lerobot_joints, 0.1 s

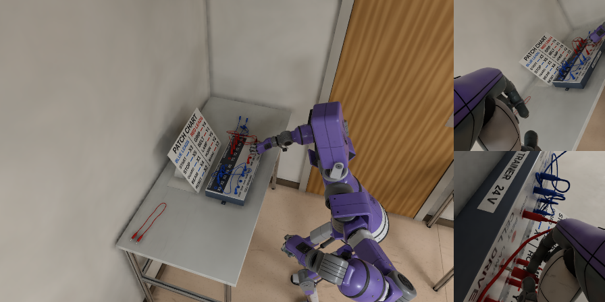R joints 145 124 -141 119 45 -7 -57, 414 -474 93, 73 -53 -42, 59 81 0, 1, tips 18 34 106, 19 55 108, 7 45 63, -10 43 56. L joints 100 111 -39 105 145 -86 -40, 290 380 419, 16 -21 -96, -58 77 -26, 10, tips 17 -29 106, 18 -65 107, 6 -43 74, -10 -40 66. Torso joints 441. Base. Camera 480 952 1466, 4 -71 -70, -100 -5 -1
{"right_j1.pos": 145.2, "right_j2.pos": 124.1, "right_j3.pos": -141.3, "right_j4.pos": 119.4, "right_j5.pos": 45.4, "right_j6.pos": -7.3, "right_j7.pos": -56.6, "right_grip.pos": 1, "right_thumb_x.pos": 18.1, "right_thumb_y.pos": 34.2, "right_thumb_z.pos": 106.4, "right_index_x.pos": 19.1, "right_index_y.pos": 55.4, "right_index_z.pos": 108.5, "right_middle_x.pos": 6.8, "right_middle_y.pos": 45.0, "right_middle_z.pos": 63.4, "right_ring_x.pos": -10.0, "right_ring_y.pos": 43.2, "right_ring_z.pos": 56.3, "left_j1.pos": 100.5, "left_j2.pos": 110.9, "left_j3.pos": -39.0, "left_j4.pos": 105.2, "left_j5.pos": 145.2, "left_j6.pos": -86.0, "left_j7.pos": -40.0, "left_grip.pos": 11, "left_thumb_x.pos": 17.3, "left_thumb_y.pos": -28.6, "left_thumb_z.pos": 106.4, "left_index_x.pos": 17.5, "left_index_y.pos": -65.0, "left_index_z.pos": 107.5, "left_middle_x.pos": 6.4, "left_middle_y.pos": -43.1, "left_middle_z.pos": 74.2, "left_ring_x.pos": -9.9, "left_ring_y.pos": -40.1, "left_ring_z.pos": 65.9, "t1.pos": 441.0, "forward.pos": 0.0, "left.pos": 0.0, "turn_left.pos": 0.0}

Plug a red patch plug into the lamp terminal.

{"right_j1.pos": 145.5, "right_j2.pos": 124.4, "right_j3.pos": -142.1, "right_j4.pos": 119.1, "right_j5.pos": 45.0, "right_j6.pos": -6.8, "right_j7.pos": -56.8, "right_grip.pos": 0, "right_thumb_x.pos": 18.1, "right_thumb_y.pos": 38.5, "right_thumb_z.pos": 104.4, "right_index_x.pos": 19.9, "right_index_y.pos": 50.3, "right_index_z.pos": 105.4, "right_middle_x.pos": 6.8, "right_middle_y.pos": 45.2, "right_middle_z.pos": 63.2, "right_ring_x.pos": -10.0, "right_ring_y.pos": 43.2, "right_ring_z.pos": 56.4, "left_j1.pos": 100.5, "left_j2.pos": 110.9, "left_j3.pos": -39.0, "left_j4.pos": 105.2, "left_j5.pos": 145.2, "left_j6.pos": -86.0, "left_j7.pos": -39.9, "left_grip.pos": 11, "left_thumb_x.pos": 16.8, "left_thumb_y.pos": -28.9, "left_thumb_z.pos": 106.6, "left_index_x.pos": 17.4, "left_index_y.pos": -64.6, "left_index_z.pos": 107.3, "left_middle_x.pos": 6.4, "left_middle_y.pos": -43.3, "left_middle_z.pos": 73.7, "left_ring_x.pos": -9.9, "left_ring_y.pos": -40.1, "left_ring_z.pos": 65.8, "t1.pos": 441.0, "forward.pos": 0.0, "left.pos": -0.2, "turn_left.pos": 0.0}
